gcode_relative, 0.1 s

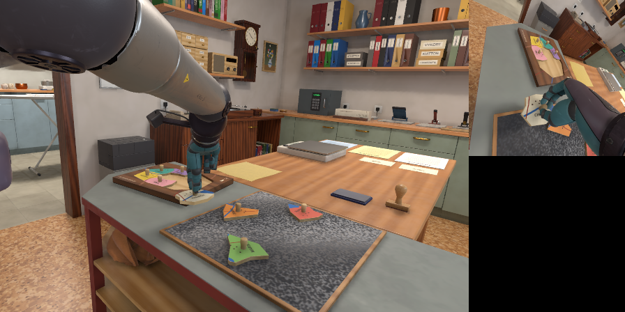R 481 -140 95, 0 0 -100, 70 71 -1, 6, tips 15 37 124, 24 59 125, 6 57 125, -10 42 56, -22 42 51. Camera -14 -565 330, 82 53 -24, 55 -83 5

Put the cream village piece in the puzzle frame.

G91 G1 X8.3 Y11.5 Z1.9 A0.1 B-0.1 C-4.2 S0.0
